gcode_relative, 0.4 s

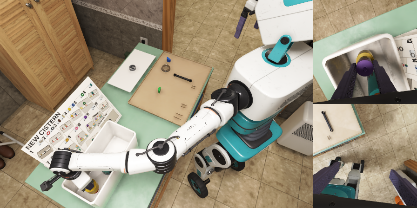R 335 -191 1179, 0 0 -100, 0 -100 0, 128. L 150 807 970, 0 0 -100, 95 31 0, 41. Base. Camera -174 673 1849, 47 -29 -83, -54 -84 0

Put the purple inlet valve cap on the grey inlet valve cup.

T2 G91 G1 X0.0 Y0.0 Z-0.3 A-0.5 B0.0 C-44.2 S30.8
